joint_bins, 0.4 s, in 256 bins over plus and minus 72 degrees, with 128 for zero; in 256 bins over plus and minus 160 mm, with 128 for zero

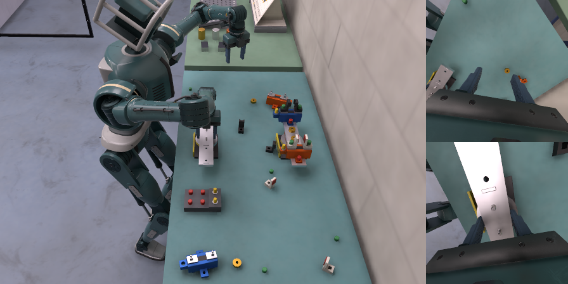R joints 111 14 -117 122 -83 62 -3, 304 -23 71, -1 0 -100, 97 25 0, 56. L joints 89 78 -65 122 -77 110 -1, 342 339 229, 1 0 -100, 74 68 0, 64. Torso joints 404. Base. Camera 581 -1073 1110, -16 69 -70, 97 24 2

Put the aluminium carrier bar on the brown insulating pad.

128 128 128 128 127 128 128 165 128 128 128 128 128 128 128 149 128 128 128 128
